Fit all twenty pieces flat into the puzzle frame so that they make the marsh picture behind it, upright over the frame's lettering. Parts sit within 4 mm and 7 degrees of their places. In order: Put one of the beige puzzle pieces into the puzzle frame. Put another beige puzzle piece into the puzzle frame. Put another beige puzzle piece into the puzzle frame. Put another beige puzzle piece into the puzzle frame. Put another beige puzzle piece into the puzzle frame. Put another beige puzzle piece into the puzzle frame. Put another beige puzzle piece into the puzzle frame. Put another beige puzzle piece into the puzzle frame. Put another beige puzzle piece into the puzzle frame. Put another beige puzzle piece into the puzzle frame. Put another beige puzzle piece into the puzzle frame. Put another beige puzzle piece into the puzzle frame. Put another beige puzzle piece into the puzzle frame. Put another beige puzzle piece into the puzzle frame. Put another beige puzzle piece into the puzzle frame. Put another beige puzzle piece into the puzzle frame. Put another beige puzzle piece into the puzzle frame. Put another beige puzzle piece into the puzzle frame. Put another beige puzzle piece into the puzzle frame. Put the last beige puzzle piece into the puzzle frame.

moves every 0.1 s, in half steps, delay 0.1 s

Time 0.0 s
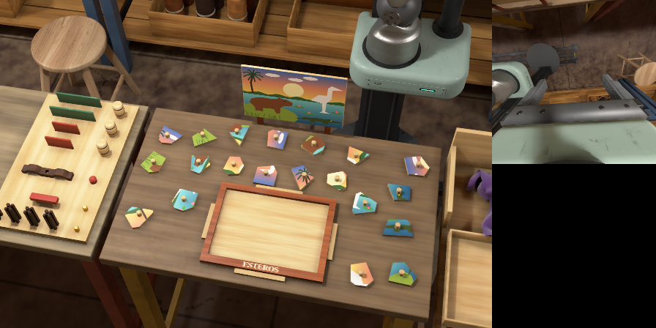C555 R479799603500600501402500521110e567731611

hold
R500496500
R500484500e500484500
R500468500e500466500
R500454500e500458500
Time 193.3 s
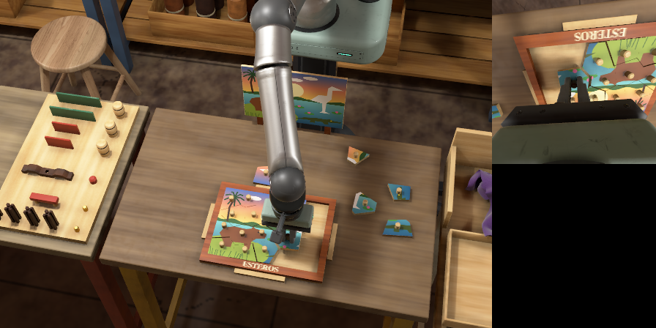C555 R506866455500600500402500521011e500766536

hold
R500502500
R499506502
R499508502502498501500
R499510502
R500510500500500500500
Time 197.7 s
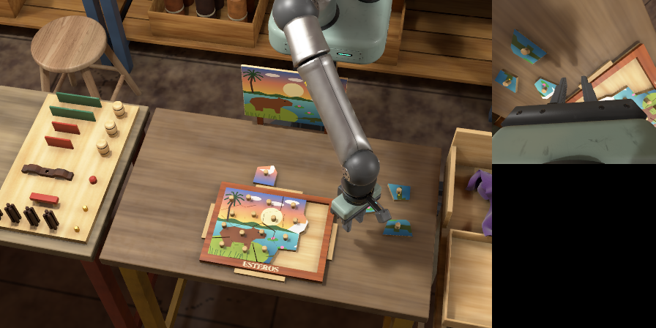C555 R545861462499600501424500435028e513761535

R558500502500464500500e519512491
R559502505500464500500e518514492
R558504507500466500500
R556502506500466500500
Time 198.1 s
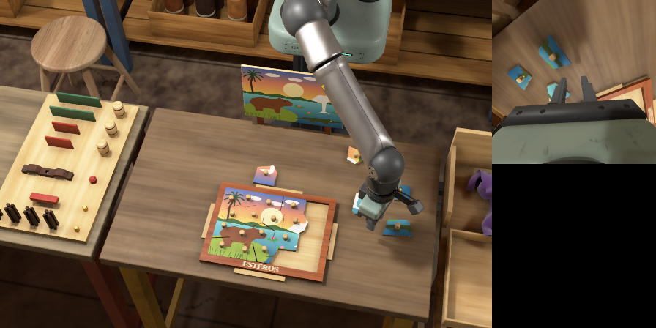C555 R556861463499600501442500418028e518763533

R549500503500468500500
R536508502500476500500
R524516504500482500500
R514520504
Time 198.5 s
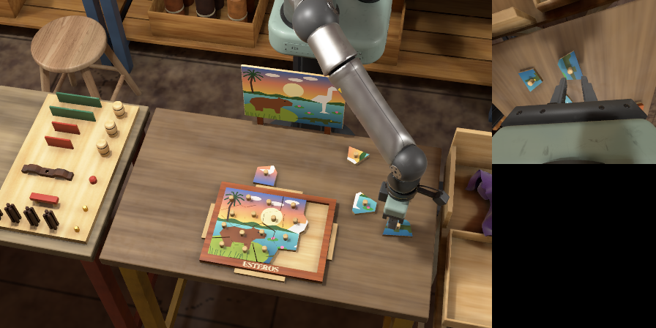C555 R567862464499600501464500407028e523766532

R506518500
R502512501
hold
hold
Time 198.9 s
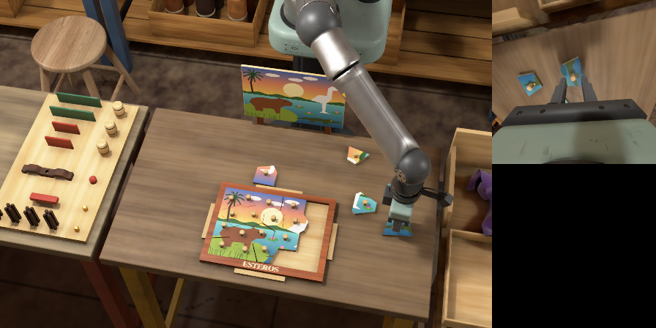C555 R570866465499600501470500405028e524768531

R500500500
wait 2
R502502501
R503506499
R503512499
R504518500
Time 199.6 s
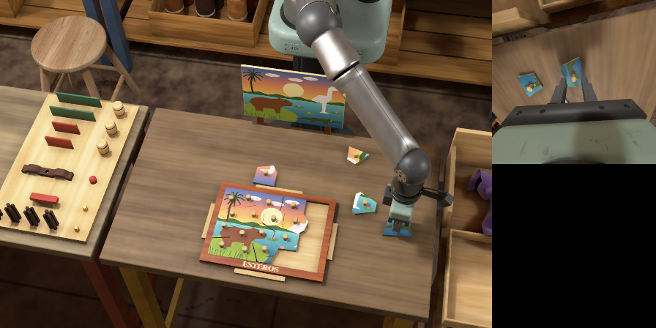C555 R570866465499600501470500405028e524768531

R504518500
R503516499
R500510500
R500504500
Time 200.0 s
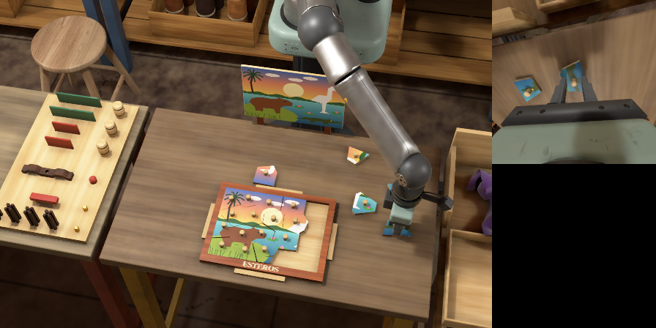C555 R571870465499600501470500405028e525771530

hold
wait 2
R500500500500498500496
hold
R500500500500500500496
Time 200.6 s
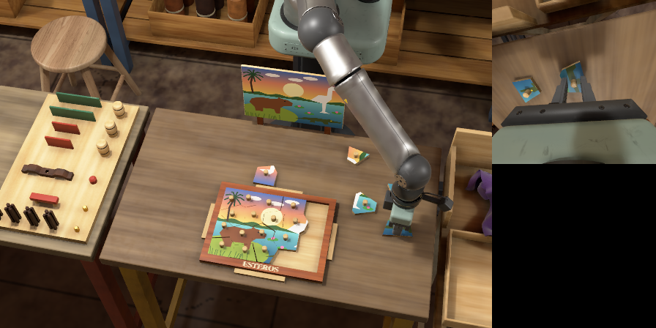C555 R571871465499600500470500404024e525771530

hold
R500500500500500500496
hold
R500500500500500500496
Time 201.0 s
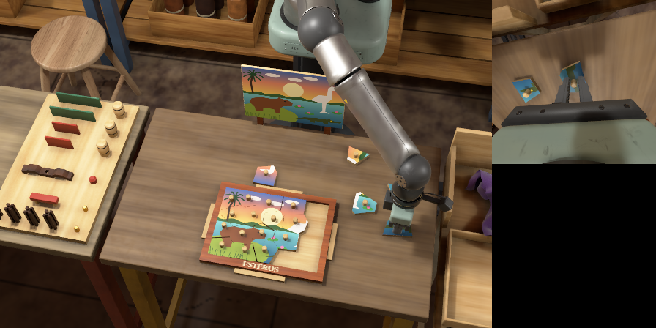C555 R571871465499600500470500405016e525771530

hold
R500500500500500500497
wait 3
R500500500500500500497
hold
hold
R500498500
R500494500
R500484500
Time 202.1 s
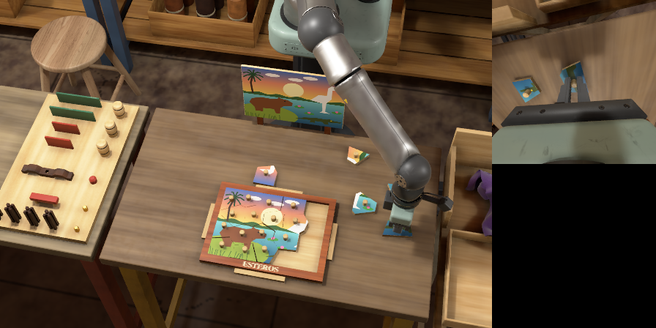C555 R571870465499600500470500405011e525771530

R500474500
R498462499
R491456496
R472462490500502500500
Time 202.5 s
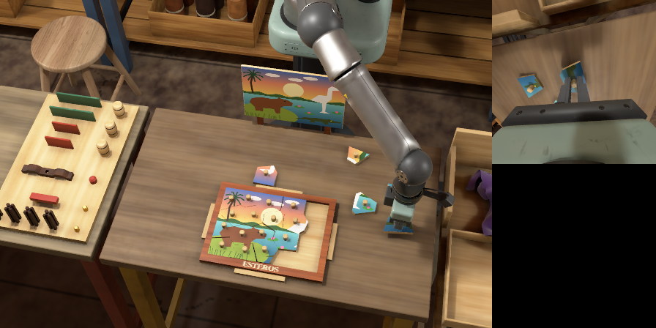C555 R571865465499600500470500405011e525768531

R450474484
R431488478500504500500
R420498478500506500500e454508500
R414502477
